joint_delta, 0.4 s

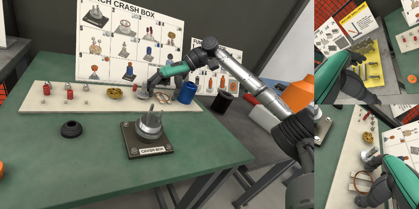R joints 118 80 -79 81 118 -82 -52, 568 -437 24, 0 0 -100, 59 81 0, 71, tips 15 4 124, 23 89 125, 6 90 125, -10 40 66, -21 39 59. L joints 148 33 -64 100 92 -115 66, 469 83 285, 0 0 -100, -100 0 0, 96, tips 15 12 123, 21 -106 124, 4 -106 125, -13 -107 122, -28 -104 102. Torso joints 61. Base. Head -42 14. Camera 253 -62 271, 56 -65 -51, -61 -74 27

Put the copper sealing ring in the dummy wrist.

R500501500500500500499478t500512500i500489500m500489500r500500500l500500500 B500500500
